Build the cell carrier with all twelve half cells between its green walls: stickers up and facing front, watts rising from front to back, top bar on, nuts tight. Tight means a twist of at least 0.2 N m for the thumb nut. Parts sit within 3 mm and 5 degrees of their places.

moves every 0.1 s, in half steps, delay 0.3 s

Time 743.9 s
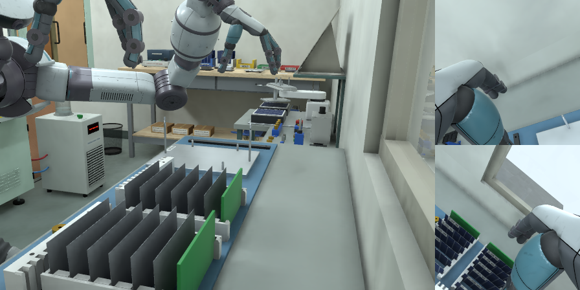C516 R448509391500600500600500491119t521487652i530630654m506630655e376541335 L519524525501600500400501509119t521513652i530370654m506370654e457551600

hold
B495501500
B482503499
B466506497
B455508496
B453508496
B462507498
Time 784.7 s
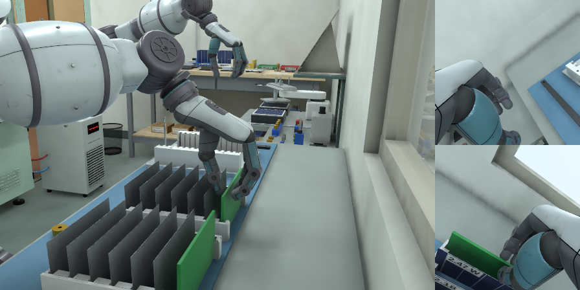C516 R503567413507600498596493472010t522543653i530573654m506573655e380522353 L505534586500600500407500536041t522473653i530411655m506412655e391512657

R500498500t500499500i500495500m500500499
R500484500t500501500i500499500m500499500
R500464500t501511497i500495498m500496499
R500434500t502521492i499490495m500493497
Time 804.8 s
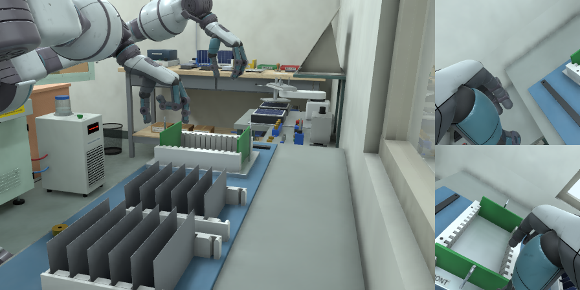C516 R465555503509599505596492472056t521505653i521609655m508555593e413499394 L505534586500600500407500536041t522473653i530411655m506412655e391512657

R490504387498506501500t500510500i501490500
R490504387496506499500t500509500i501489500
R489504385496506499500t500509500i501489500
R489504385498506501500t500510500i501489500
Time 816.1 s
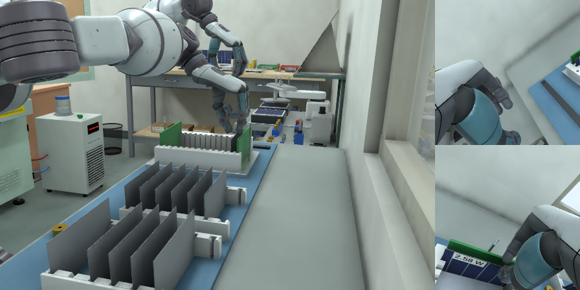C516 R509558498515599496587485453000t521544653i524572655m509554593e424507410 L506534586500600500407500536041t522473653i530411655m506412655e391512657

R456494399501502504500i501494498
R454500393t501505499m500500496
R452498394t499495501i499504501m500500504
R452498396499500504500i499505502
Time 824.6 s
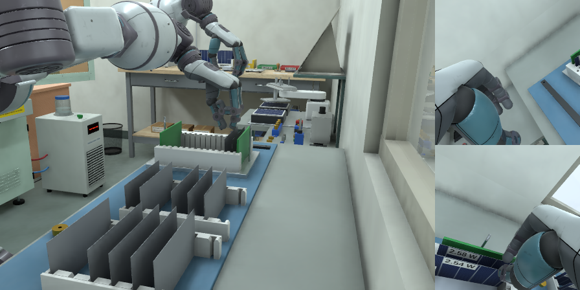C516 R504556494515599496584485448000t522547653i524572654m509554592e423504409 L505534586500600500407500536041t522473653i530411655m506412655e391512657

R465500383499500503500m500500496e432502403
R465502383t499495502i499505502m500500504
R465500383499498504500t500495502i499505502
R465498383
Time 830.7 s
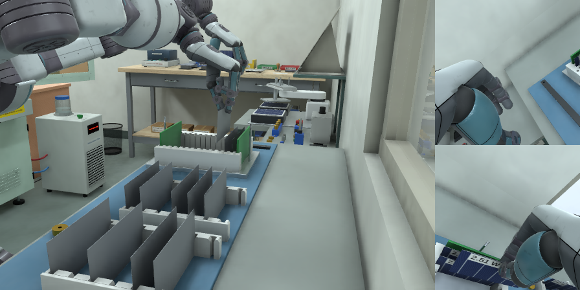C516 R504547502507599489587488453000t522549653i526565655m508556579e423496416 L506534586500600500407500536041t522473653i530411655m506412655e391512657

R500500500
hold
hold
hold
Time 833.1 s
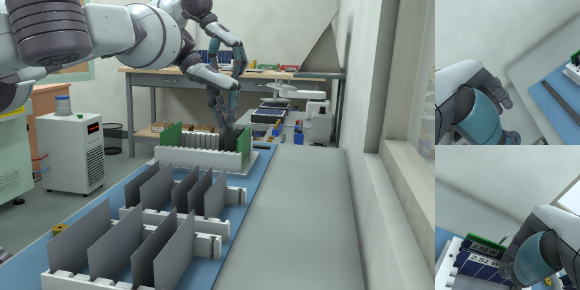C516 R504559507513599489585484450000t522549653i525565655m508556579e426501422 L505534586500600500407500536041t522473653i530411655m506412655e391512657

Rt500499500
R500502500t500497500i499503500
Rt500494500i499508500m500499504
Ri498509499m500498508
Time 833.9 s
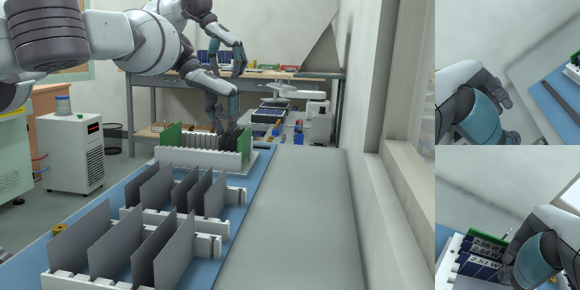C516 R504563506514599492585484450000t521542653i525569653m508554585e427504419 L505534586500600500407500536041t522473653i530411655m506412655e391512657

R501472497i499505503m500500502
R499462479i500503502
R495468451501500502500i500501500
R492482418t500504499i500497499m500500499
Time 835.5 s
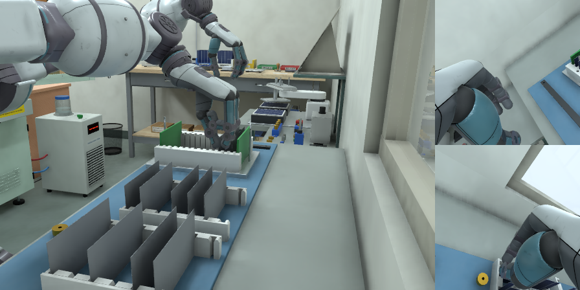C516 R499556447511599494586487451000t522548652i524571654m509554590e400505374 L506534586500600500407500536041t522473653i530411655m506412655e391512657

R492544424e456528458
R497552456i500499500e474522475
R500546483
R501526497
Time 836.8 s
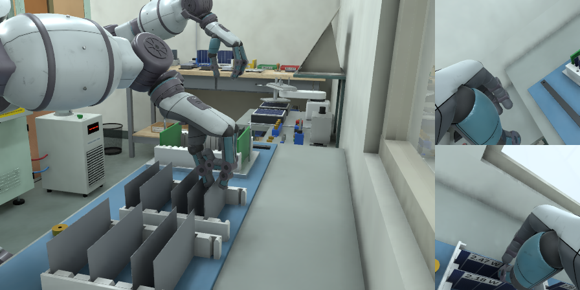C516 R496567422510599495587489452000t521545653i524571656m509554593e384514357 L506534586500600500407500536041t522473653i530411655m506412655e391512657

R502466499t500508497i501491497m500500496
R501438502t501509497i502489497
R500416506t501509497m500500496
R499404526m500500496e509454520
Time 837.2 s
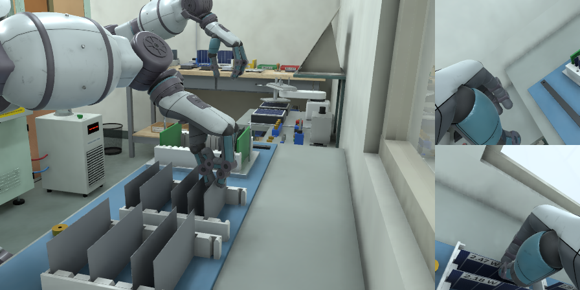C516 R496566422510599495587489452000t521549653i525566655m509554593e384513357 L505534586500600500407500536041t522473653i530411655m506412655e391512657

R499412551m500500496
R499432581t501510497i501492497m500500496
R499458600
R498482609m500500496
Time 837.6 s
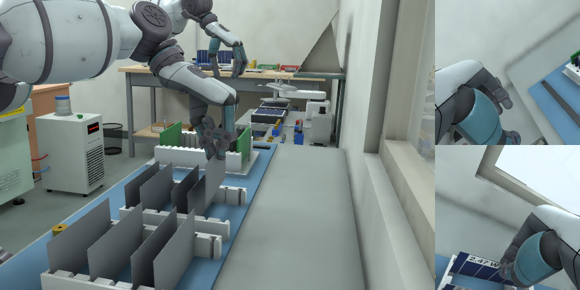C516 R496551423510599496587489452000t521548653i525564655m509555587e384508359 L505533586500600500407500536041t522473653i530411655m506412655e391512657

R497494611e554470564
R497500611i501495498m500500496
R496500614
R496498614501498502500m500501498
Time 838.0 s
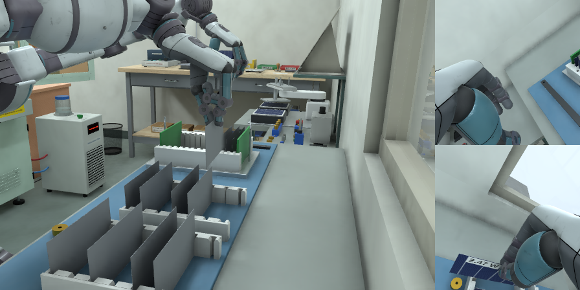C516 R496541442510599496587489452000t521547654i525562654m509555583e393501369 L505534586500600500407500536041t522473653i530411655m506412655e391512657

R498500613
R500504613e552484581
R502508614500500500500e550482588
R508516612496500501500
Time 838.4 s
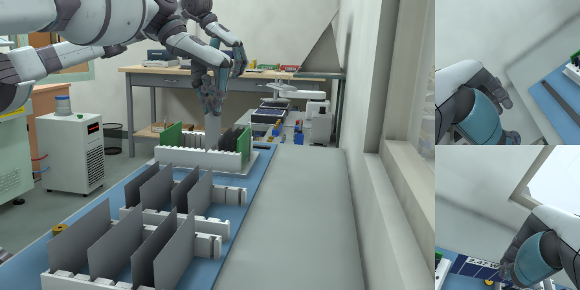C516 R495541464510599496587489452000t521547654i526562654m509555579e404496383 L505534586500600500407500536041t522473653i530411655m506412655e391512657

R513522610494500500500
R520528605492500501500
R523530594490500501500
R519526572492500503500
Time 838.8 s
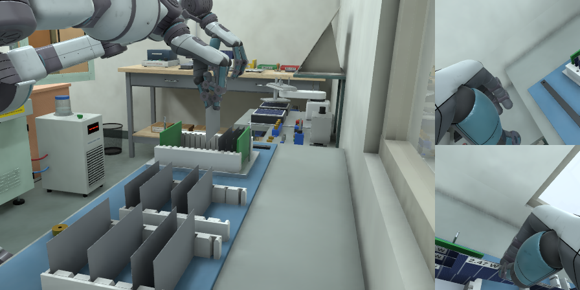C516 R496542487509599495587490452000t521547654i526562654m509556578e414493400 L505534586500600500407500536041t522473653i530411655m506412655e391512657

R513518548494500502500t503511496
R506508523
hold
hold
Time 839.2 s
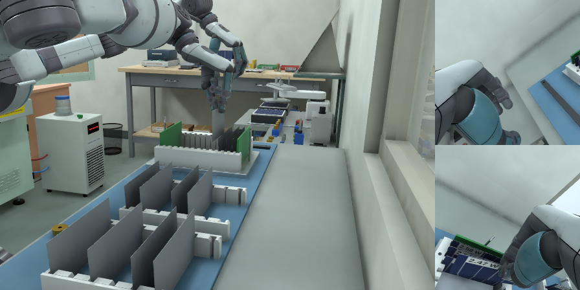C516 R500548505507599488587488453000t521547654i526562654m509556578e423494420 L506534586500600500407500536041t522473653i530411655m506412655e391512657

hold
hold
R505506496503504501500
R507510491506508504500
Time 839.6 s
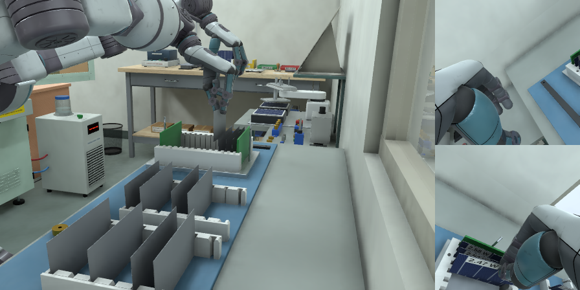C516 R501549508507599487587488453000t522547653i526562654m509556578e424494424 L505534586500600500407500536041t522473653i530411655m506412655e391512657

R507514491504508505500
R503512497
R501514504
R500514506
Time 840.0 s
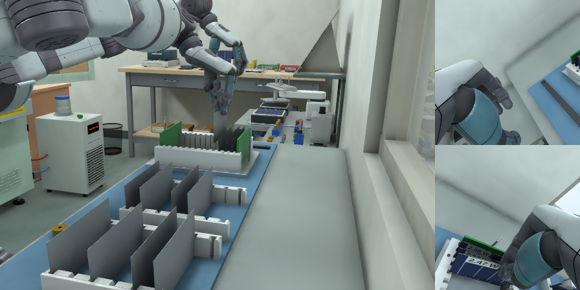C516 R501550508505599489586490450000t522547653i526562654m509556578e425495423 L505534586500600500407500536041t522473653i530411655m506412655e391512657

R501516504502500499500
R499518498503500497500
R495526493507500495500
R490530491508500493500
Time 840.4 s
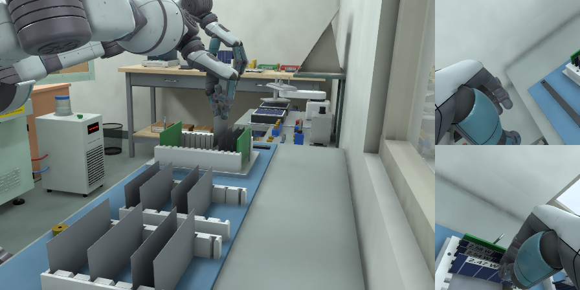C516 R502553508504599489586491449000t522547653i526562654m509556578e426497424 L505534586500600500407500536041t522473653i530411655m506412655e391512657

R493522492507500495500
R497508497
hold
Rt502512497i500496499
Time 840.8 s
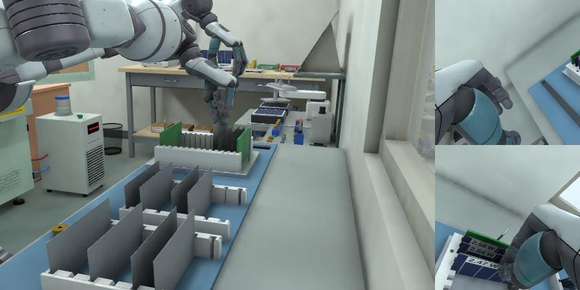C516 R501557507507600493585491449000t522547653i526562654m509556578e426500421 L506534586500600500407500536041t522473653i530411655m506412655e391512657

hold
R499506498502500499500t501506498i500498499
R501518496504500499500t500499500i500499500
R500522494506500498500t500498500
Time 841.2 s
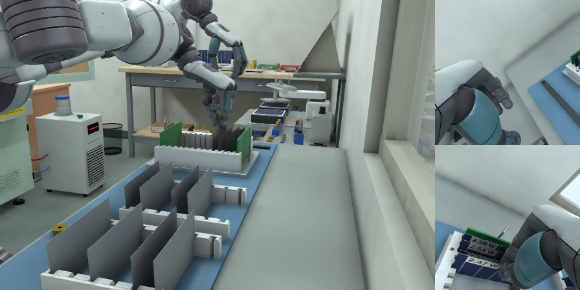C516 R501558507508600494585490448000t522547653i525562654m509556578e425500419 L505534586500600500407500536041t522473653i530411655m506412655e391512657

R501518496i500501500
R500508500t501499500
Ri500502501
Rt501496500i499508502m500500501
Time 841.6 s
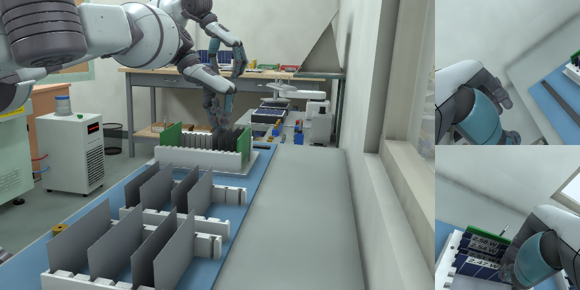C516 R501561506508600496585491448000t521545654i525563655m509556578e425502418 L505534586500600500407500536041t522473653i530411655m506412655e391512657

Rt500493499i498512501m500499507
R499500498t500495499i498517501m500498509
R501502497t500499500i498514500m500499509
Rt500502500i498513500m500500503
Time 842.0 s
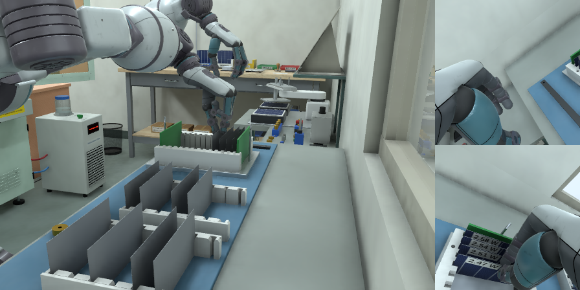C516 R501562506509600497585491448000t522543654i525564655m509556579e426503417 L505534586500600500407500536041t522473653i530411655m506412655e391512657

Rt500503500i498512501m500500503
Rt500503500i498512502m500500503
Ri498511503
Rt500502500i498511504m500501503
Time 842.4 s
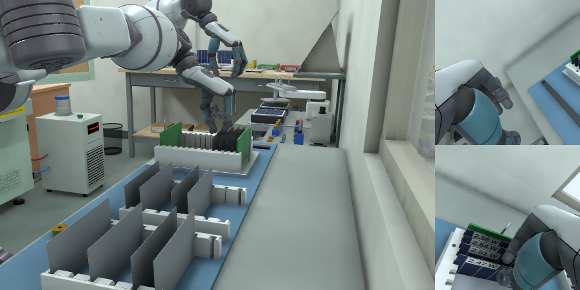C516 R500562507509600497585491448003t521539653i525571653m509554589e425503417 L505533586500600500407500536041t522473653i530411655m506412655e391512657

R505500496i498512503
R503486497t500502500i499506503
R499472490t500502500i500502502
R484470466i500500501
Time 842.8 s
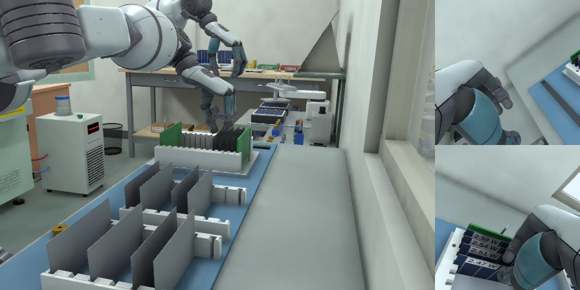C516 R500561507509600497585491448000t522542653i524572653m509554592e425503417 L505533586500600500407500536041t522473653i530411655m506412655e391512657

R466476440500498500500i500499500e470480439
R453486415t500504499i500496499m500500499
R446492400500498500500t499500500i500499500m500499500
R446500394t499500500
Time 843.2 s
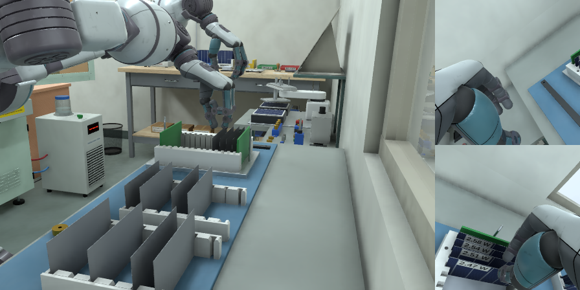C516 R498557502509600497585491448000t522544653i524575655m509555593e424500415 L506534586500600500407500536041t522473653i530411655m506412655e391512657

R446500394498498501500t500503499i500497499m500500499
R446500396t500499500i500499500m500501500
R444500395t501500500e427506401
R446498394t500503499i500497499m500500498e422506407
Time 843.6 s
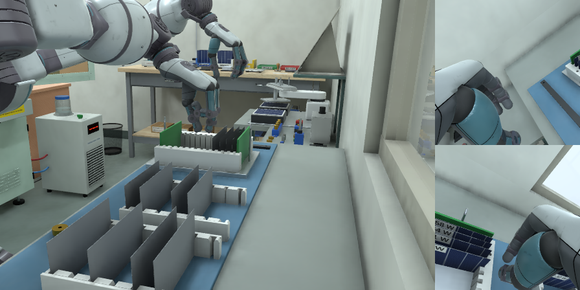C516 R488556483510599497586490449000t521546653i524573655m509554593e414499395 L505534586500600500407500536041t522473653i530411655m506412655e391512657

R446500394498498501500t501507498i501493498m500499496e417510409
R446500394t501507498i501493498e412514412
R444502395m500500496
R444504397499498503500m500500496
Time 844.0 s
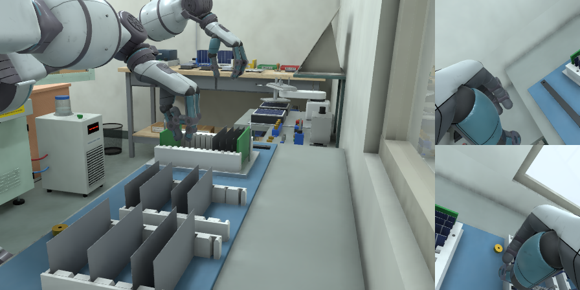C516 R477556462510599497586490450000t522548652i524570654m509555591e400501376 L505534586500600500407500536041t522473653i530411655m506412655e391512657

R449514404t499494502i499504502m500500505
R461534425m500500506
R474552452498500501500
R490552478i500501500e482522485
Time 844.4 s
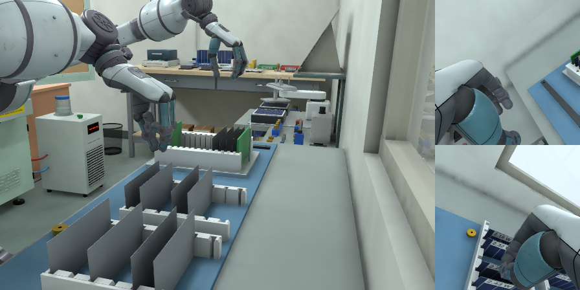C516 R465556441510599496587489452000t522550651i525568653m509554587e381505358 L505534586500600500407500536041t522473653i530411655m506412655e391512657

R498538494e496512495
R501518502e502504499
hold
hold
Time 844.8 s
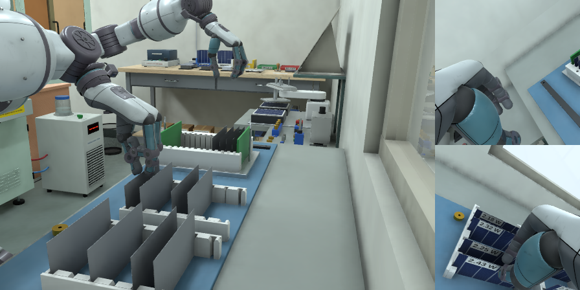C516 R461565432510599495587489452000t521545653i524571655m509554593e371512349 L505534586500600500407500536041t522473653i530411655m506412655e391512657

hold
Rt500501500
R499500498t500504500i500496500
Rt500506500i500495500
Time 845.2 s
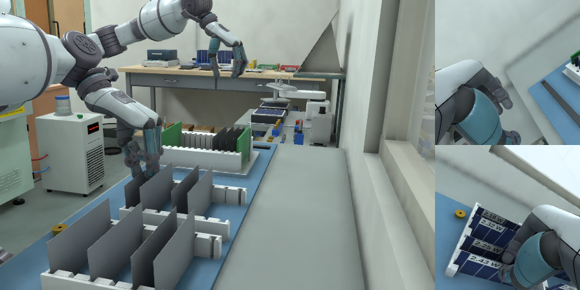C516 R461567432510599495587489452000t521545653i524571655m509554593e371513350 L505533586500600500407500536041t522473653i530411655m506412655e391512657

R499500498i501495500
R500498500t501502499
R500484500t501505498i501494498m500500498
R502462499t501509497i501491497m500499496
R503428501i501492497
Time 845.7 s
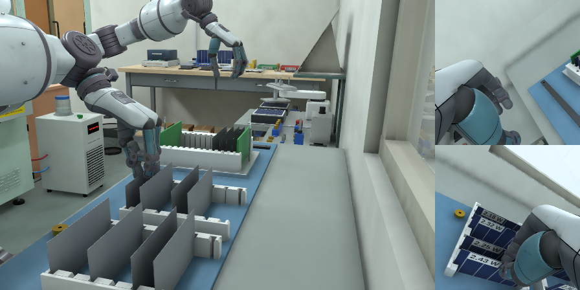C516 R461567432510599495587489452000t521549654i525568655m509554593e371513349 L505534586500600500407500536041t522473653i530411655m506412655e391512657

R505404509t501509497i501492497m500500496e503456514
R516400534m500500496e525444529
R531414559m500500496e551440548
R547444585m500500496e579448567
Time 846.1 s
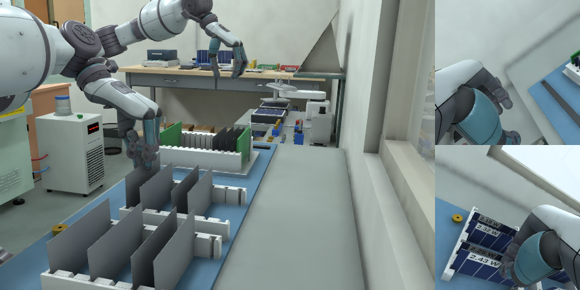C516 R461560432510599495587489452000t521550653i525566655m509554589e370511350 L506534586500600500407500536041t522473653i530411655m506412655e391512657

R556468599e589456577
R560488608m500500496e594466586
R558496609e588472588
R556500610e587478595
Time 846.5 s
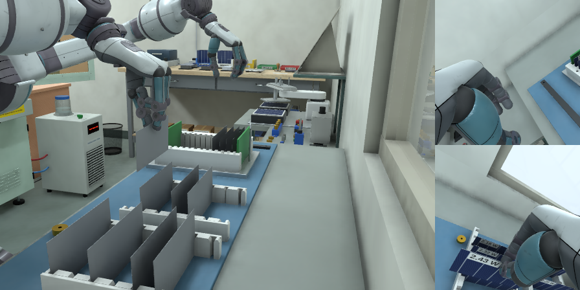C516 R466543442510599496587489452000t521550653i525566655m509554584e379500358 L505533586500600500407500536041t522473653i530411655m506412655e391512657

R555502608m500501498e578480593
R555504608
R555506608
R552512611500500500500
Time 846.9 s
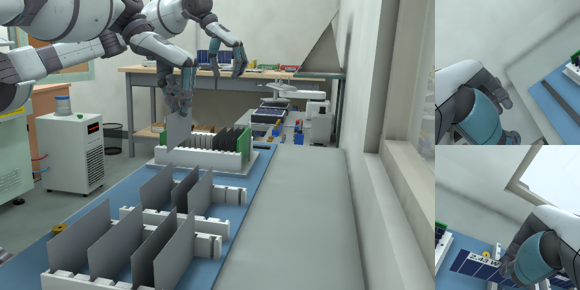C516 R478541464509599495587490452000t521550653i525566655m509554580e397493376 L506534586500600500407500536041t522473653i530411655m506412655e391512657

R548520610496500501500
R541526609492498501500
R532530603489498500500e546494613
R522528581492500501500e535500592
